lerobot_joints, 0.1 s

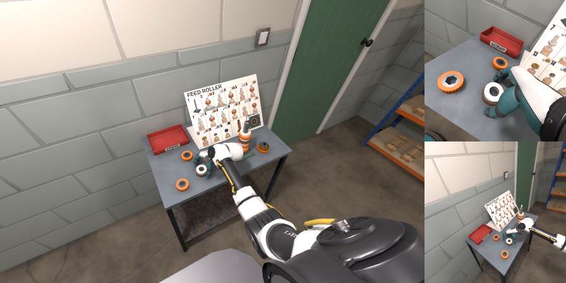R joints 19 10 74 34 -60 -11, 538 -220 22, -5 33 -94, 99 14 0, 77, tips 15 2 124, 24 92 126, 7 97 125, -10 41 66, -22 40 58. Torso joints 430. Base. Head -26 46. Camera 65 -39 753, 61 -31 -73, -45 -90 0
{"j1.pos": 18.5, "j2.pos": 9.6, "j3.pos": 74.5, "j4.pos": 34.4, "j5.pos": -59.8, "j6.pos": -10.5, "grip.pos": 80, "thumb_x.pos": 14.8, "thumb_y.pos": 2.1, "thumb_z.pos": 124.3, "index_x.pos": 24.0, "index_y.pos": 91.6, "index_z.pos": 125.7, "middle_x.pos": 6.7, "middle_y.pos": 96.6, "middle_z.pos": 125.4, "ring_x.pos": -9.9, "ring_y.pos": 40.6, "ring_z.pos": 65.5, "little_x.pos": -21.6, "little_y.pos": 39.8, "little_z.pos": 58.3, "t1.pos": 430.2, "forward.pos": 0.0, "left.pos": 0.0, "turn_left.pos": 0.0, "pan.pos": -26.5, "tilt.pos": 46.5}

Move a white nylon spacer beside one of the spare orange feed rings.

{"j1.pos": 19.9, "j2.pos": 8.7, "j3.pos": 74.4, "j4.pos": 32.6, "j5.pos": -62.7, "j6.pos": -17.9, "grip.pos": 78, "thumb_x.pos": 14.9, "thumb_y.pos": 1.2, "thumb_z.pos": 124.9, "index_x.pos": 23.7, "index_y.pos": 92.1, "index_z.pos": 125.6, "middle_x.pos": 6.7, "middle_y.pos": 92.1, "middle_z.pos": 125.8, "ring_x.pos": -9.9, "ring_y.pos": 40.5, "ring_z.pos": 65.3, "little_x.pos": -21.0, "little_y.pos": 39.7, "little_z.pos": 59.0, "t1.pos": 430.2, "forward.pos": 0.1, "left.pos": -0.1, "turn_left.pos": 0.0, "pan.pos": -26.5, "tilt.pos": 46.5}
